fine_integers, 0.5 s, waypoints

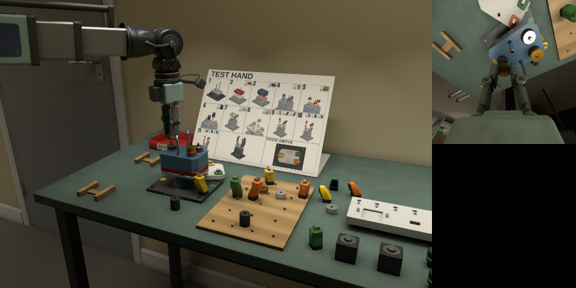R 568 -307 156, 0 0 -100, -48 -88 0, 23. Base. Camera -176 -850 456, 82 45 -35, 47 -88 -2
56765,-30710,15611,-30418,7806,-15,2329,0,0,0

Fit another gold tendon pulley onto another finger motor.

56978,-30392,14846,-30421,7813,-31,36,-1,10,4
